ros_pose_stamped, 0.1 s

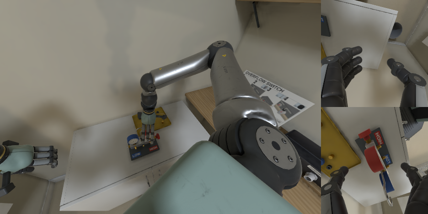R 433 -223 207, -1 11 -99, -78 62 8, 112, tips 0 -66 145, 23 102 129, 0 63 147, -23 102 129. L 501 212 318, 19 -4 -98, 19 98 0, 52, tips 0 36 145, 23 -34 147, 0 -34 147, -23 -34 147. Base. Head -40 46. Camera 118 -51 758, 53 -45 -72, -64 -77 0
right_pose: {position: {x: 0.4328, y: -0.2227, z: 0.2066}, orientation: {x: -0.433, y: 0.900, z: 0.054, w: 0.018}}
right_gripper: {position: 0.1116}
right_thumb: {thumb_x: 0.0000, thumb_y: -0.0660, thumb_z: 0.1454}
right_index: {index_x: 0.0230, index_y: 0.1025, index_z: 0.1286}
right_middle: {middle_x: 0.0000, middle_y: 0.0633, middle_z: 0.1467}
right_ring: {ring_x: -0.0230, ring_y: 0.1023, ring_z: 0.1293}
left_pose: {position: {x: 0.5009, y: 0.2119, z: 0.3184}, orientation: {x: 0.097, y: 0.991, z: -0.010, w: 0.095}}
left_gripper: {position: 0.0521}
left_thumb: {thumb_x: 0.0000, thumb_y: 0.0359, thumb_z: 0.1448}
left_index: {index_x: 0.0230, index_y: -0.0336, index_z: 0.1470}
left_middle: {middle_x: 0.0000, middle_y: -0.0339, middle_z: 0.1466}
left_ring: {ring_x: -0.0230, ring_y: -0.0338, ring_z: 0.1466}
base: {forward: 0.0000, left: 0.0000, turn_left: 0.000}
head: {pan: -0.695, tilt: 0.798}

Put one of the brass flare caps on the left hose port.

right_pose: {position: {x: 0.4282, y: -0.2735, z: 0.2098}, orientation: {x: -0.298, y: 0.952, z: 0.069, w: 0.022}}
right_gripper: {position: 0.0958}
right_thumb: {thumb_x: 0.0000, thumb_y: -0.0580, thumb_z: 0.1454}
right_index: {index_x: 0.0230, index_y: 0.1016, index_z: 0.1294}
right_middle: {middle_x: 0.0000, middle_y: 0.0533, middle_z: 0.1467}
right_ring: {ring_x: -0.0230, ring_y: 0.1022, ring_z: 0.1295}
left_pose: {position: {x: 0.5005, y: 0.2105, z: 0.3188}, orientation: {x: 0.097, y: 0.991, z: -0.009, w: 0.095}}
left_gripper: {position: 0.0522}
left_thumb: {thumb_x: 0.0000, thumb_y: 0.0355, thumb_z: 0.1451}
left_index: {index_x: 0.0230, index_y: -0.0338, index_z: 0.1470}
left_middle: {middle_x: 0.0000, middle_y: -0.0343, middle_z: 0.1464}
head: {pan: -0.693, tilt: 0.798}
